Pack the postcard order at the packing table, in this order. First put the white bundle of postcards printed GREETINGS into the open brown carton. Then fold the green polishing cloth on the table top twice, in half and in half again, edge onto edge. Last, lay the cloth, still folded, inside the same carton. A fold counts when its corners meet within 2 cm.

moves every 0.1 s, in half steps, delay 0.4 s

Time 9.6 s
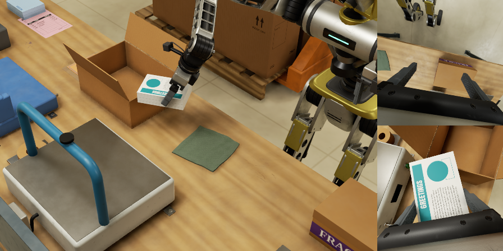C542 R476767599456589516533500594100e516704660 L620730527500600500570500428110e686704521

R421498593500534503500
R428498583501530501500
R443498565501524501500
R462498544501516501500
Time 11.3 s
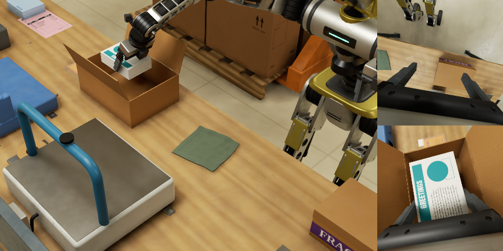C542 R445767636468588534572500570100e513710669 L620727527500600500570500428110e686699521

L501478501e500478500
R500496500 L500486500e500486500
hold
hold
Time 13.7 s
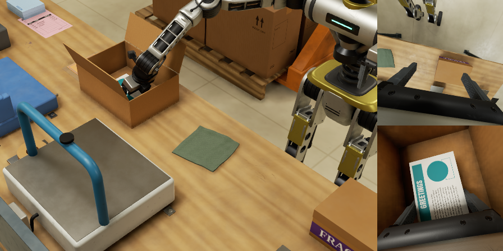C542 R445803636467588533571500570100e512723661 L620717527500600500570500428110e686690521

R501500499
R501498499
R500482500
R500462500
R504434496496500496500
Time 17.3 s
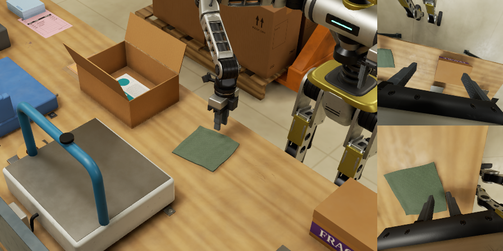C542 R522797588494599491557511581030e512715658 L620717527500600500570500428110e686690521

R500524500
R500512500
hold
hold
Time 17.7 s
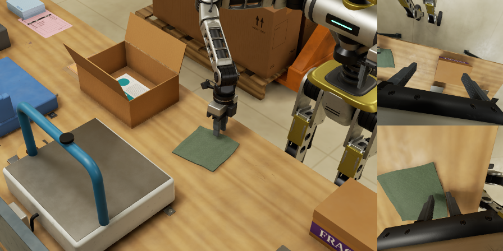C542 R522805587494599491557510582030e512720656 L620717527500600500570500428110e686690521

R500506500500500500490
hold
R499504499
hold
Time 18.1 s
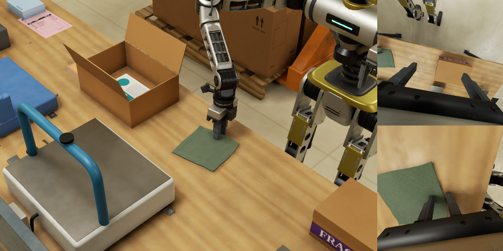C542 R522807588494599492557510582030e512720656 L620717527500600500570500428110e686690521

R499504499500500500490
hold
hold
hold
R499506501500500500495
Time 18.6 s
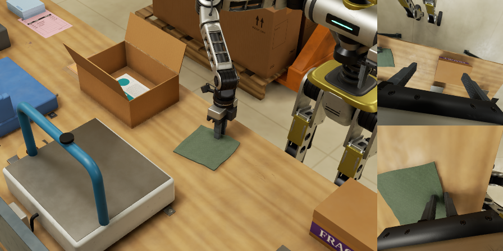C542 R522807587494599491557511582010e512720655 L620717527500600500570500428110e686690521

R499504501500500500495
hold
hold
hold
R500506503501502499490
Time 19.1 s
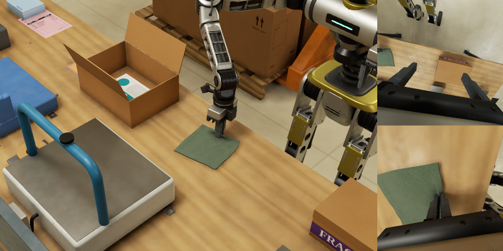C542 R522807587494599491556511582005e512720656 L620717527500600500570500428110e686690521

hold
hold
R501504504
R510502516
R521498533e497490520
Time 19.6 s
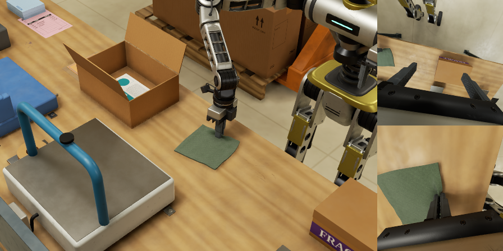C542 R522807587494599491557511581004e512720656 L620717527500600500570500428110e686690521

R534488551e496486535
R541476558e494480542
R524454535507500496500
R500432500516500490500
R477434469524500484500
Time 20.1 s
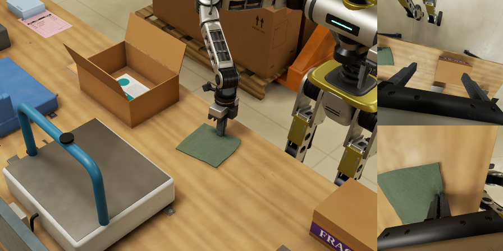C542 R525806591494599491557511581004e512718660 L620717527500600500570500428110e686690521

R463448449530498479500
R461470441531500477500
R461490441530500479500
R465510448527500482500
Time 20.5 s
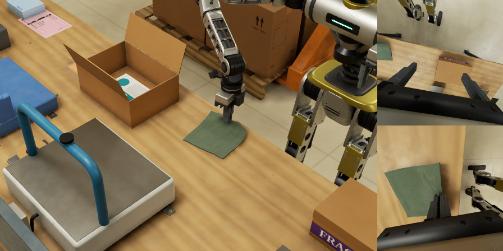C542 R528796596498600498558503582004e512713660 L620717527500600500570500428110e686690521

R470524456523500486500
R475532463518500487500
R482534473511500492500
R489532483
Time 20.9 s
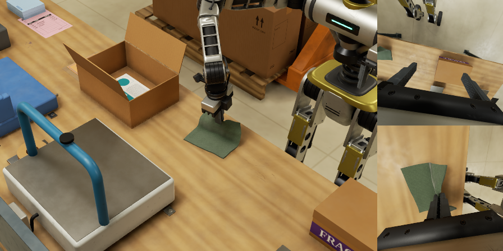C542 R519790584514597520555475580004e517716639 L620717527500600500570500428110e686690521

R493522493
R496512496
hold
hold
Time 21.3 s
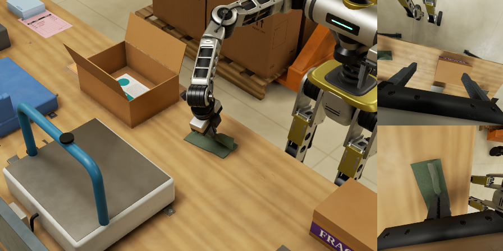C542 R515797577523592531552462576004e524725625 L620717527500600500570500428110e686690521

hold
hold
R497510497501502501500
R496518496501506501500
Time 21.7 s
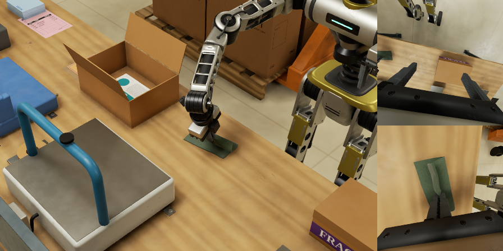C542 R515799576522593531553462576004e525726624 L620717527500600500570500428110e686690521

R494522494
R493518496500504500512
hold
R499502499500502500500
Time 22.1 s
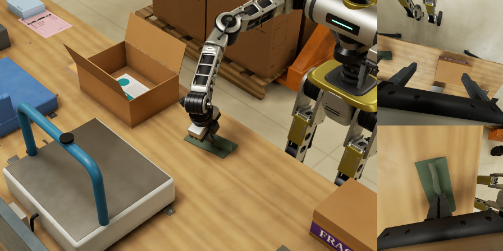C542 R514801576522593531554463575004e526727623 L620717527500600500570500428110e686690521

hold
R500498500500500500503
R497484494
R490468490499498499500
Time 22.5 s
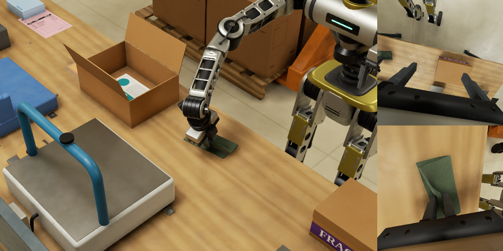C542 R513803575522593530556462574016e528729621 L620717527500600500570500428110e686690521

R486462494493482499500
R483468506487464499504
R480478517483450497500
R480486520479440496500
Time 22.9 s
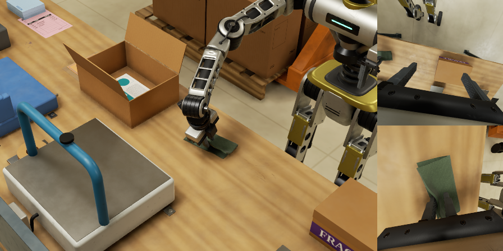C542 R513800574523593530555463574019e528728621 L620717527500600500570500428110e686690521

R482492521476436496500
R482494524476434496503
R482492524476434496500
R483492523476434496500
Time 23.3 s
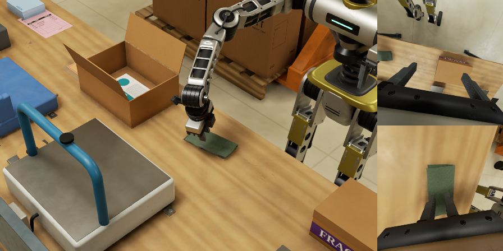C542 R509795577515596525526472592023e522722629 L620717527500600500570500428110e686690521

R483492523477436497500
R483492523477436497503
R484492524476434496500
R486494523476434496500
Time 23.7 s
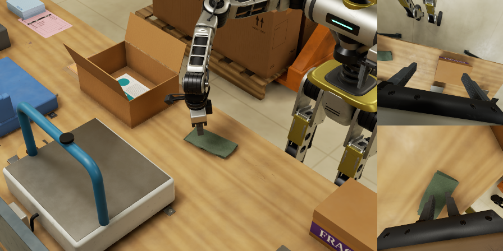C542 R505793582508599513478489597026e516719642 L620717527500600500570500428110e686690521

R489498520479440496500e491496548
R491504514483448497500e496500535
R494516508490468499500
R496528507
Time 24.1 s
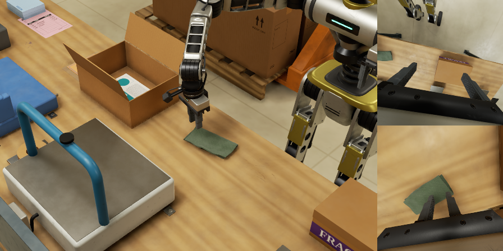C542 R502792586507600499435505576029e512718655 L620717527500600500570500428110e686690521

R497526506
R499514501500500500500
R500506500
hold
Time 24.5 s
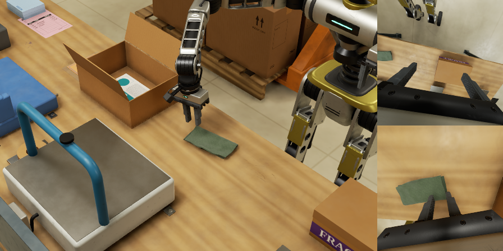C542 R500795589510599493419512557029e512720660 L620717527500600500570500428110e686690521

hold
hold
R496512501
R493526501
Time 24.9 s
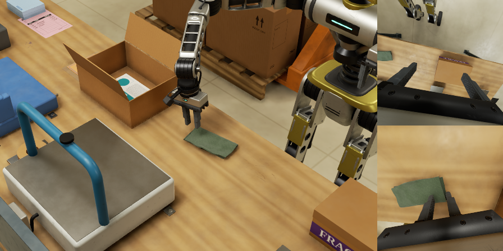C542 R500797589510599493419512557029e512720660 L620717527500600500570500428110e686690521

R493538501
R494540500
R497534500
R499524499
R500512500
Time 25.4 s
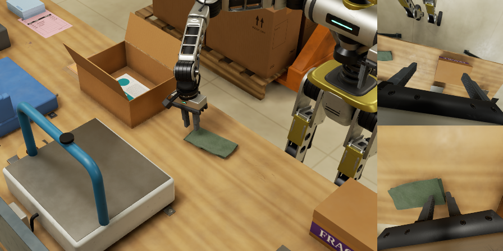C542 R499803589510599493419512557029e512723659 L620717527500600500570500428110e686690521

hold
R500504500500500500492
hold
R499506501500500500497
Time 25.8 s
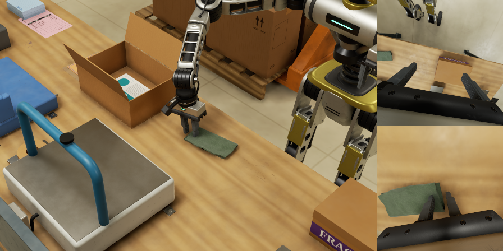C542 R499806589510599493419512557029e512725657 L620717527500600500570500428110e686690521

R499506501500500500490
hold
R499506504501500501494
R499506504501500501494
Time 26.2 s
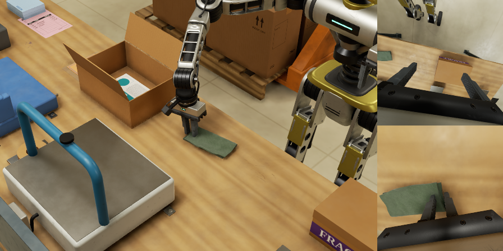C542 R499806589510599493419513557018e512726657 L620717527500600500570500428110e686690521

hold
hold
hold
R500506503501500499490
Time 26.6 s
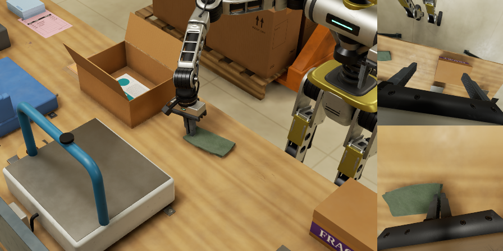C542 R499806589510599492418512556005e512725658 L620717527500600500570500428110e686690521

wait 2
R500504503501500501500
R501490501503500503500
R504470499506500506500
R517446489507500510500
